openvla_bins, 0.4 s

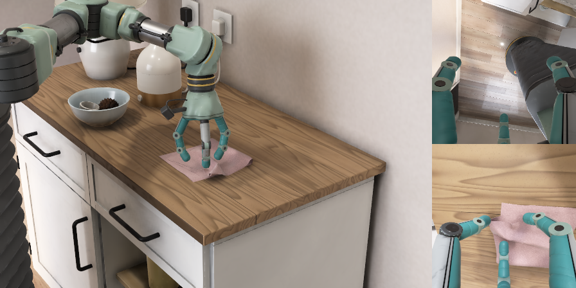R -25 28 1565, 4 96 28, -11 -28 95, 58, tips 0 -33 147, 37 22 147, -30 17 147. L -681 -254 1576, 1 90 44, 99 6 -14, 142, tips 0 82 147, 71 -41 147, -71 -41 147. Camera 757, 0 -90 -44

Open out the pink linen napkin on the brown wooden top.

150 126 130 155 120 131 68 128 133 127 123 125 127 133 126 127 129 128 128 128 128 128 255 128 128 128 128 128 128 128 128 128
